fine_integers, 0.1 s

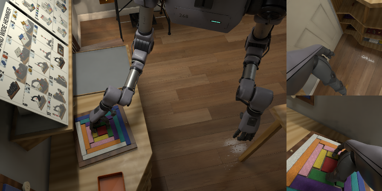R 421 -366 838, 20 17 -97, 53 -84 -4, 37, tips 15 9 124, 23 79 125, 5 44 68, -12 41 60, -27 39 55. L 224 299 915, -38 0 -92, -92 -1 38, 96, tips 15 12 123, 26 -105 124, 5 -106 125, -16 -106 122, -40 -102 103. Base. Camera 823 38 1881, -53 -20 -82, -33 95 -3
42068,-36609,83781,-28945,-8307,-3606,3736,1539,950,12448,2343,7934,12527,500,4437,6762,-1152,4105,6003,-2733,3856,5496,22357,29919,91541,20151,-19934,-3996,9600,1503,1198,12309,2592,-10543,12443,500,-10620,12530,-1612,-10635,12168,-3972,-10203,10318,0,0,0

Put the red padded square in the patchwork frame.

41989,-36639,83708,-28927,-8281,-3549,4033,1538,1023,12447,2418,8622,12529,500,4328,7279,-1152,4011,6460,-2736,3764,5761,22350,29922,91548,20151,-19934,-4001,9600,1500,1198,12309,2592,-10543,12443,500,-10620,12530,-1612,-10635,12168,-3972,-10203,10318,1,-1,0
